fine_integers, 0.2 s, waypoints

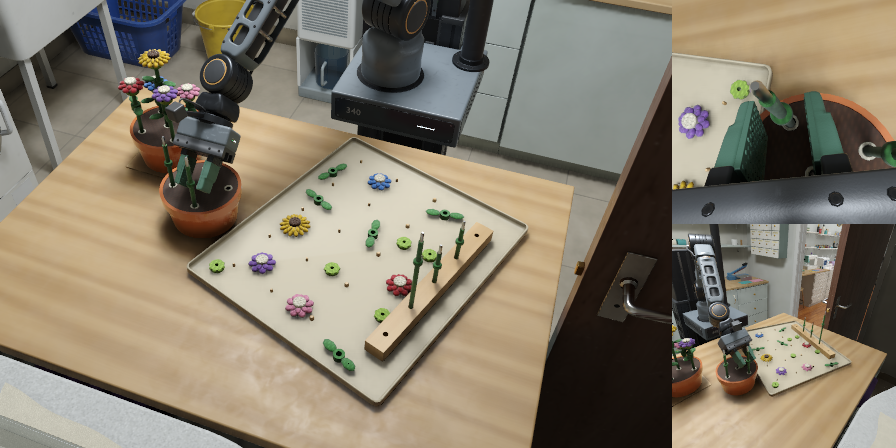R 654 -182 122, 78 -1 -63, -2 -100 0, 32. Base. Camera 1383 331 898, -66 -23 -71, -34 94 2
65384,-18213,12250,28307,-241,13532,3161,0,0,0

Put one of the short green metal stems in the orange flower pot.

65410,-18221,15277,28311,-245,13531,3161,-2,0,-1
